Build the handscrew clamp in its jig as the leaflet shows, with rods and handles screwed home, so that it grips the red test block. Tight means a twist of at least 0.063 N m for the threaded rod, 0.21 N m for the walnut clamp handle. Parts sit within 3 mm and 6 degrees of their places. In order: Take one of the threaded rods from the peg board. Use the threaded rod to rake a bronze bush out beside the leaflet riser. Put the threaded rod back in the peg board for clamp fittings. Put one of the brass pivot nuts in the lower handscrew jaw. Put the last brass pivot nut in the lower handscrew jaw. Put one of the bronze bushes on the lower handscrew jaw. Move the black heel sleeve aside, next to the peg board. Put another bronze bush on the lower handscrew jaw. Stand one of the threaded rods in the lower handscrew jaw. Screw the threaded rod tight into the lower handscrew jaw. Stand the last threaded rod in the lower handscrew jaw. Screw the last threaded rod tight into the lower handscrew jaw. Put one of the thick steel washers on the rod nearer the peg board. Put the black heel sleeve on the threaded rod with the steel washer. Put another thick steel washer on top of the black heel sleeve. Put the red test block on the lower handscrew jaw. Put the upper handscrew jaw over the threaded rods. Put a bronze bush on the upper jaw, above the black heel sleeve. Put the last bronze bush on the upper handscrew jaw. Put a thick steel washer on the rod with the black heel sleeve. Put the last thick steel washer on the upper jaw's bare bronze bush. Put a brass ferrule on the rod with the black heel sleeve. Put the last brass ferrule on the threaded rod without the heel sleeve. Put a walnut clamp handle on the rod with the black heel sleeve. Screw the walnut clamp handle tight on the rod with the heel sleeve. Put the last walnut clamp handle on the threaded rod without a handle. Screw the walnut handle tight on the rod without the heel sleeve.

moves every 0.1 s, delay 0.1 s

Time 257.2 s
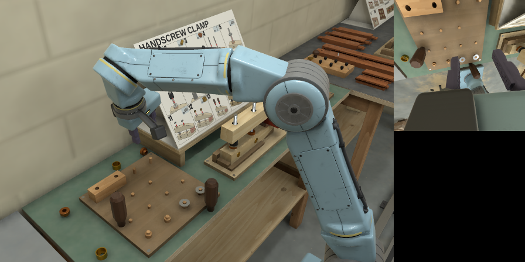C535 R469624416505597523555478581050e545573378

R497497497501503501500e498500496
R498498498501502501500e499500496
R499499498501502501500
R499499499
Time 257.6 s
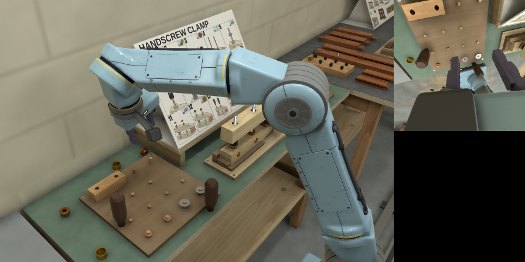C535 R468622415504597525559478577050e544573376

hold
hold
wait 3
R501501501
hold
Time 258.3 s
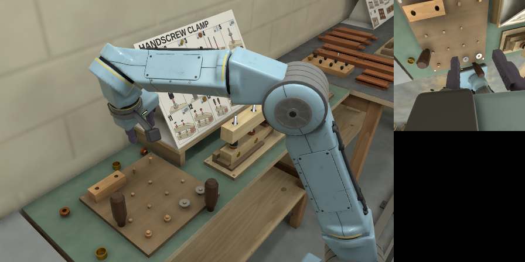C535 R468622415504597525559478577050e544573376

hold
hold
R490516514500500500479
R481533528
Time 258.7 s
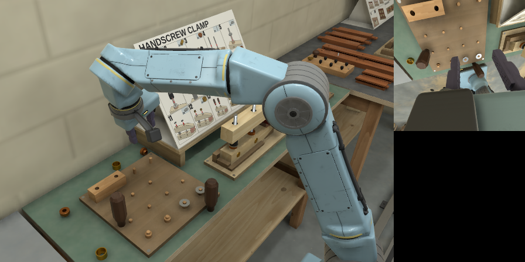C535 R468623416504597525559478577050e544573376

R476542534
R478538533
R477539534
R479538534
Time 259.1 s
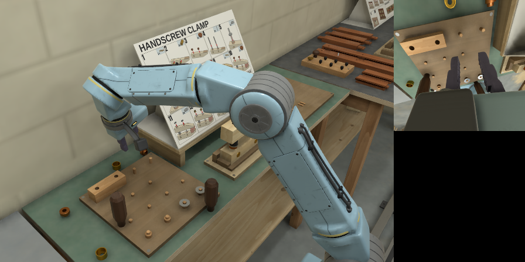C535 R458641430504597525559477577029e532581384

R484535533
R492528530
R502520527
R509514524
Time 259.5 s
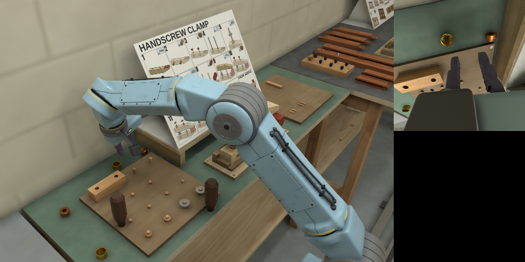C535 R453656446504597525559478577029e523592395

R514510523
R514509522
R509505513
hold
